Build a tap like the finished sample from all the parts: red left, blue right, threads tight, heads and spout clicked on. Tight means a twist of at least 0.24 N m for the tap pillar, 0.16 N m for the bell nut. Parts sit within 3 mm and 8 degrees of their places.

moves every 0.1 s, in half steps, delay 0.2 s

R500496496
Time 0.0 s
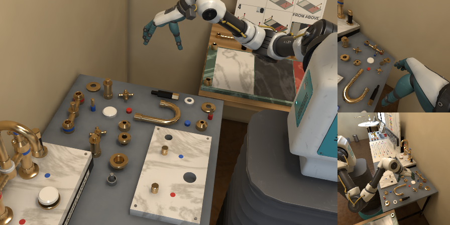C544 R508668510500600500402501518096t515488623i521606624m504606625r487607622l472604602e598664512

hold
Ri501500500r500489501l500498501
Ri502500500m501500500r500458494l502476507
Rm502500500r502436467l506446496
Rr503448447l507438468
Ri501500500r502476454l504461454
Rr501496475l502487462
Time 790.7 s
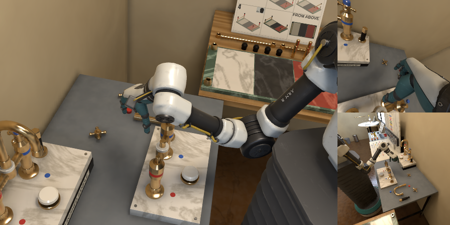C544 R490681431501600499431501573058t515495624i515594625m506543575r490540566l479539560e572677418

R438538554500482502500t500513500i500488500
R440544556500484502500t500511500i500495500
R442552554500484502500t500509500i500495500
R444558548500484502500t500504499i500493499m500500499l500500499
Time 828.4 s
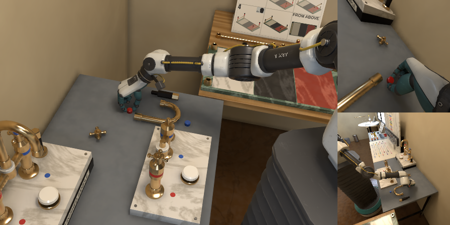C544 R481731495499600500403499474009t515528625i516560625m507544572r490540564l479539558e568653467

R502496496m500500497l500500498
R502492494m500500497r500500497l500500498
R502488494
R502482496t501509498i501492498m500500497r500501497l500501498
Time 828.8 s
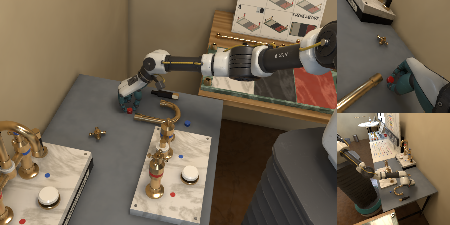C544 R481731495499600500403499474008t515529625i516561626m507544569r490540561l479540555e568653467

R502476496t500506498i500494498
R502474496m500500499r500502500l500501500
R502472496t501506499m500500501r500501501l500500501
R504476496
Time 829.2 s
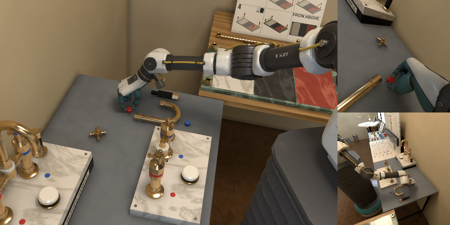C544 R481730495499600499403499474008t515530625i516561626m507544566r490541558l479540553e570652468

R504480496
R504484496
hold
Rm500500501r500499501l500500501
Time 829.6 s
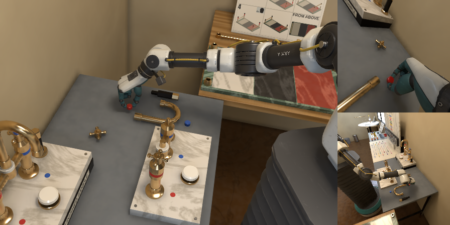C544 R481725494499600500403499474009t515529625i515561626m507544566r490542559l478541554e573651471

hold
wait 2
R502488492
R502478486
R502460474502498500500
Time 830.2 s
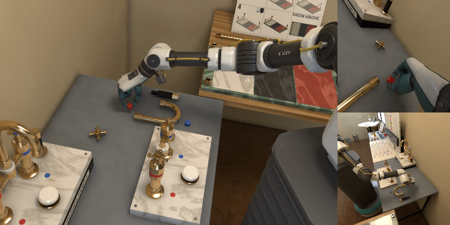C544 R481724494499600499403499474009t515529625i515561626m507544567r490541560l478541554e574651472

R502444464
R502430454500496498500
R502422446500496498500
R504422440500494498500t500508498i501493498
